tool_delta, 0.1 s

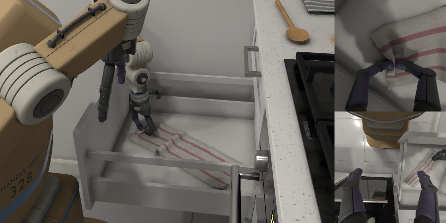R -114 411 691, -12 99 2, 15 0 99, 126, tips 0 -74 146, 0 74 147. L -84 806 1099, 6 100 5, 66 0 -75, 0, tips 0 16 129, 0 -1 130. Camera 1245, 0 55 84, 100 0 0

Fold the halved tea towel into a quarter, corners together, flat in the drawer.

R500500500 L501502488502498499499t500494498i500508496
